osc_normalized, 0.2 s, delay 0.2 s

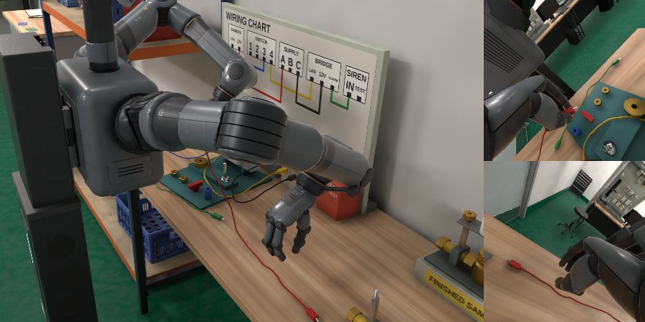R 298 -382 104, -1 -4 -100, -100 3 0, 22, tips 17 27 124, 25 67 124, 6 66 124, -13 40 66. L 324 80 165, 1 -1 -100, 98 -19 1, 7, tips 16 -35 124, 24 -57 125, 6 -59 125, -13 -42 57. Base. Camera -228 -1070 747, 46 77 -45, 86 -50 2

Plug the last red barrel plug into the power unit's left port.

[-0.002, 0.006, -0.071, 0.000, 0.000, 0.000, 0.53, 0.000, 0.000, 0.000, 0.000, 0.000, 0.000, 0.000, 0.000, 0.000, 0.000, 0.000, 0.000, -0.028, 0.128, 0.061, -0.001, -0.002, -0.012, 1.00, 0.000, 0.000, 0.000, 0.000, 0.000, 0.000, 0.000, 0.000, 0.000, 0.000, 0.000, 0.000, 0.000, 0.000, 0.000]
